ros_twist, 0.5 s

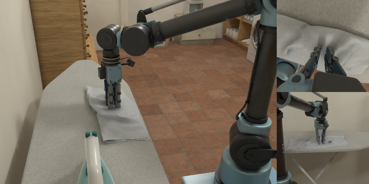R 491 446 902, 0 0 -100, 99 16 0, 20. Camera -471 543 1409, 88 -18 -44, -20 -98 0

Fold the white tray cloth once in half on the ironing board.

twist: {linear: {x: 0.005, y: -0.013, z: 0.000}, angular: {x: 0.00, y: 0.00, z: 0.00}}
gripper: {position: 0.020}
